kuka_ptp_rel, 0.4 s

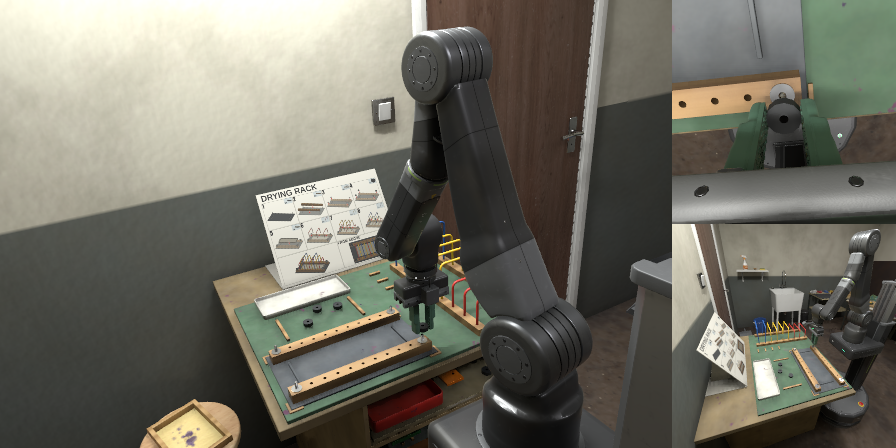R joints -9 30 119 0 31 -169, 383 -14 79, 0 0 -100, -3 -100 0, 25. Torso joints 459. Base. Camera -362 469 690, 86 -35 -37, -41 -91 -10

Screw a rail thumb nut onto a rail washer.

PTP_REL {A1 -0.01, A2 0.44, A3 0.03, A4 0.00, A5 -0.48, A6 0.01}
GRIP(0.0)
